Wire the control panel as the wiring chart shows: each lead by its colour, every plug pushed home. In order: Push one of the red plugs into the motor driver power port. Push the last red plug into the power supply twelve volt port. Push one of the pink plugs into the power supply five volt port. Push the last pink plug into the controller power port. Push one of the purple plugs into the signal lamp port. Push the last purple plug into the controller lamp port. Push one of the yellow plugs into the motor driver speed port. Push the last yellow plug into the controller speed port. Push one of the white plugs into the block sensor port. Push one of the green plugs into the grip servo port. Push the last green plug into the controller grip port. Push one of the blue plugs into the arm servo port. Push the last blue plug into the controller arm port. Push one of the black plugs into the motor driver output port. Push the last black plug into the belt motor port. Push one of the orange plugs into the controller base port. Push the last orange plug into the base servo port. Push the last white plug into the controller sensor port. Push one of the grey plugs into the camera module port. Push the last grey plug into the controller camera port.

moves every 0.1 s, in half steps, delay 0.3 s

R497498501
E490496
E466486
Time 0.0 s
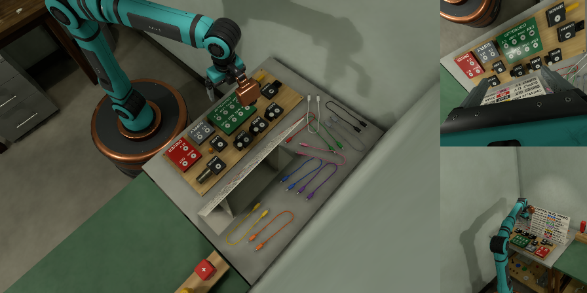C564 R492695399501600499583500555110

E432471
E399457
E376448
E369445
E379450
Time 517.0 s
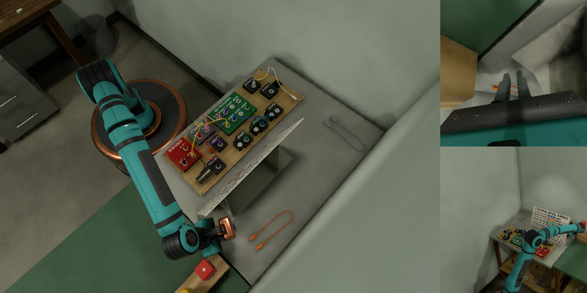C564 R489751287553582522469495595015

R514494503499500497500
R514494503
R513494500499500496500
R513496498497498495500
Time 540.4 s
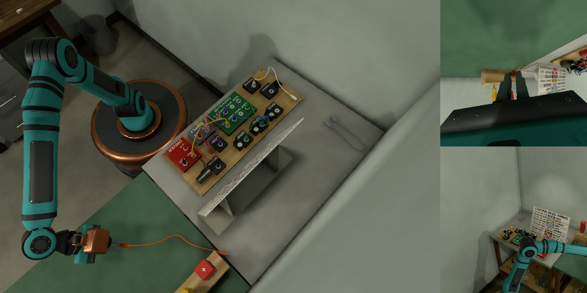C564 R404732275575566502497500600011

R488496504
R486494504
R486496502
R486496502
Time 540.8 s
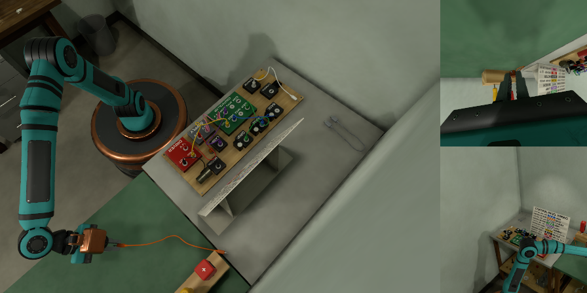C564 R401731275575566502498500600011

R488496502
R488494504
R488494504
R488494504
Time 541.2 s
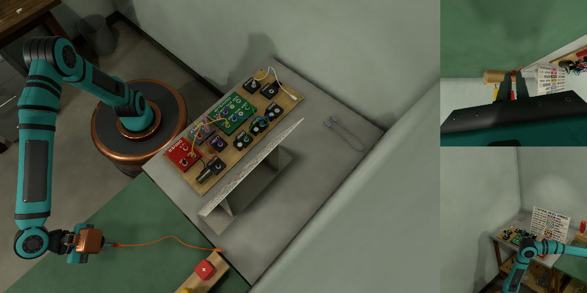C564 R398731275575566501498500600011

hold
R496496502
hold
R500498502500502498500
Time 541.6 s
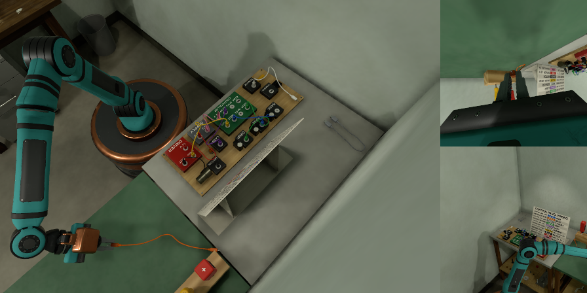C564 R396731275575566501498500600011

hold
hold
hold
R496498502
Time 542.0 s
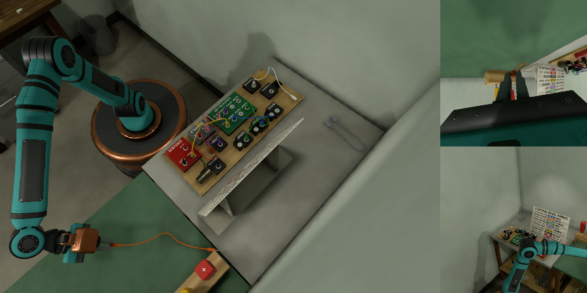C564 R396731275575566501499500600011

R490500502
R482502502
R474504502
R466506500
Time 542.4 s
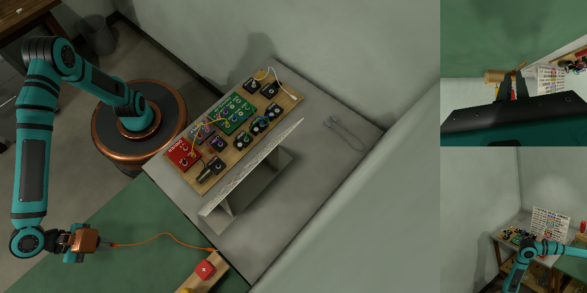C564 R395731275575566501499500600011

R460506500
R458508498
R456508500
R458508500
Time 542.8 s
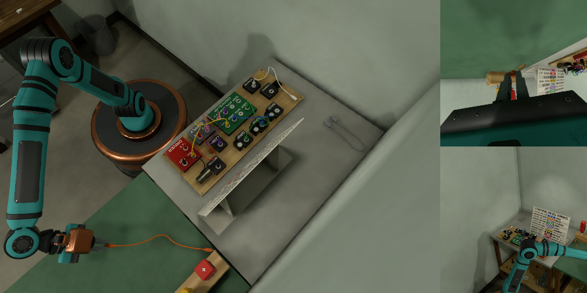C564 R391732275575566501499500600011

R458508500500502500500
R458510498
R458514498
R456518498498500498500
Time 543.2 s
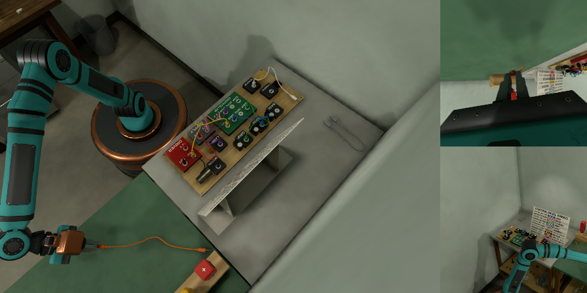C564 R383734274576566501499500600011

R456522500
R456524500500502498500
R456526498
R456528498
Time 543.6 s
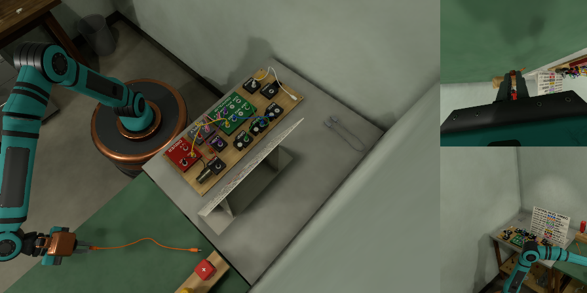C564 R374737274576565500500500600011

R458528498
R458528498500502500500
R460526498
R466526500
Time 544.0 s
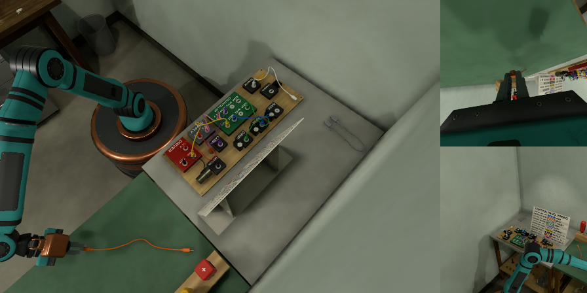C564 R366743273577564499501500600011

R470524502498500498500
R476522502
R480520502
R484520502
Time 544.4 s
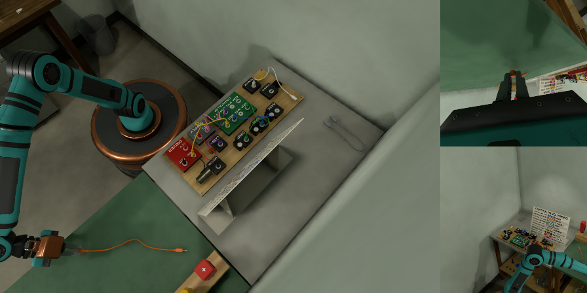C564 R359748272577564499502500600011

R486516502
R488512500
R492506500
hold
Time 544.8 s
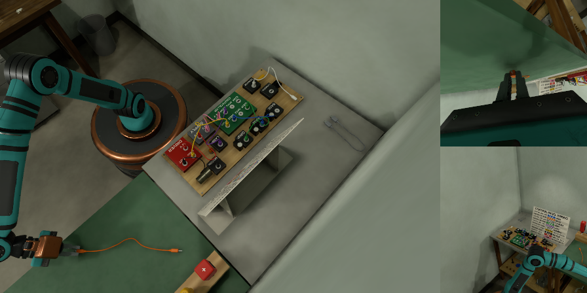C564 R355752272577563498502501600011

hold
hold
R502496504500500498519
hold
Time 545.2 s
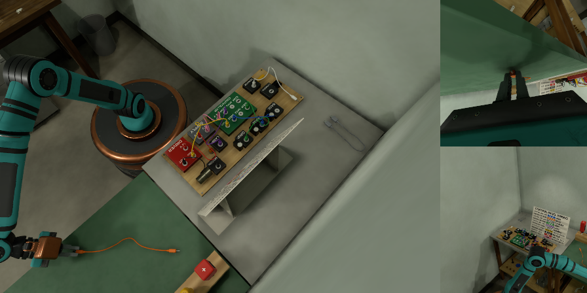C564 R354754272577563498502501600011

R500498502
hold
hold
hold
R502492502
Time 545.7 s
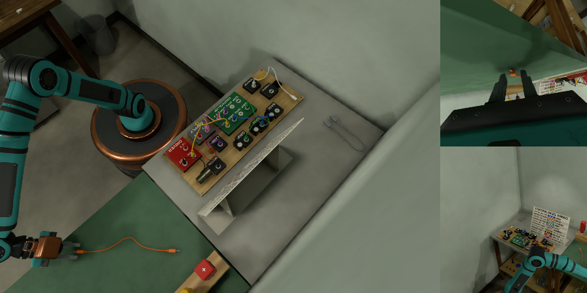C564 R354754272578563499502500600030

R502488502
R504480502
R506472504
R512464504
R518460504500500500503
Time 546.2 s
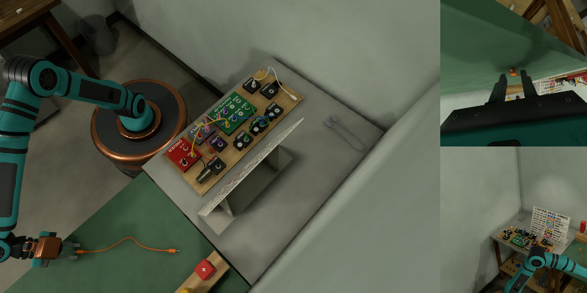C564 R354753272578563499502500600030

R530458501
R542460501500500500495
R554458501
R562458503
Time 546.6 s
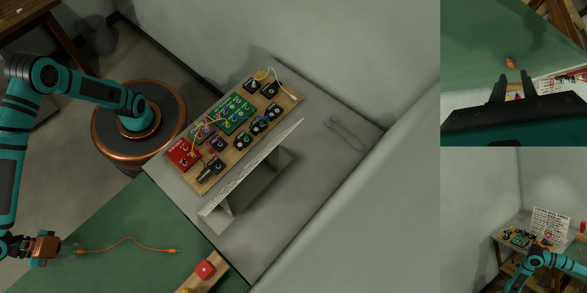C564 R356748272578563499502500600033

R566460503
R568464503
R570472503
R572478503500500500503
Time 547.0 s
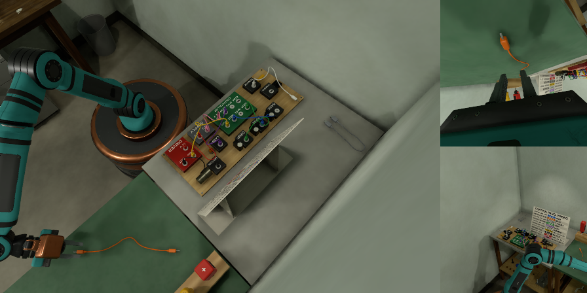C564 R365741272578563499502500600028

R574488503
R576494503500500498494
R576500503
R576502503
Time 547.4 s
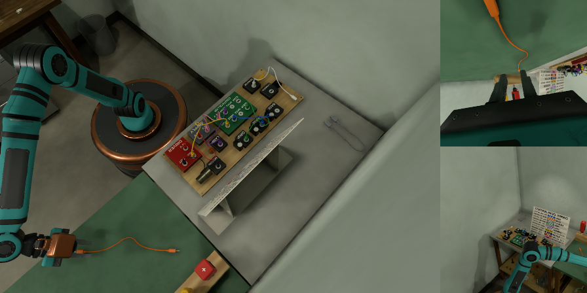C564 R378736272578563499502500600031

R576502503498498498500
R576500503
R576500503
R576502502500500498500
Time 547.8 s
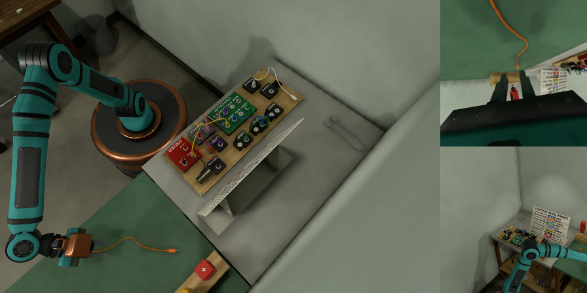C564 R391736272578563499501500600025

R576502504
R574502502500500498503
R568500504
R560500504500500498496
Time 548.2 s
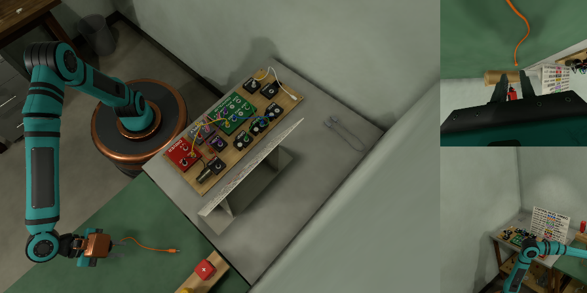C564 R405737272578562500500500600025

R544500504
R530500504
R516498502
hold
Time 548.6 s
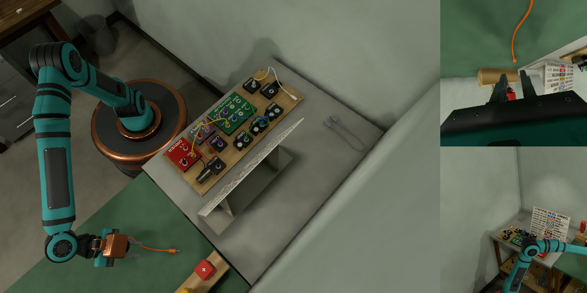C564 R418738272579562500500500600024

hold
hold
R504500504
R510504504
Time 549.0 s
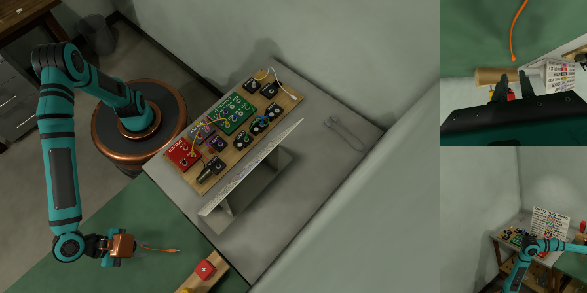C564 R422738273579561500500500600024

R520512504
R528518504
R536524504500500502500
R538524504
R538524504498502502500
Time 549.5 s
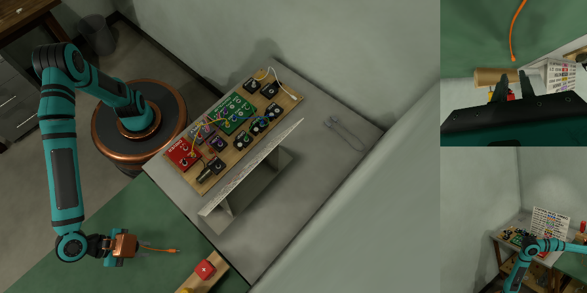C564 R424740273579561500500500600024

R536524506
R536524506500502502500
R534522504500502502500
R528516502
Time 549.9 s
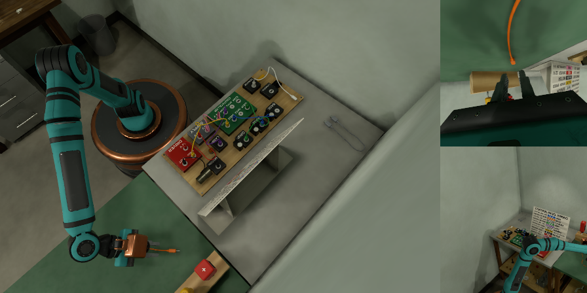C564 R431745273579562499501500600024

R520510502
R510504502
R504500502
hold
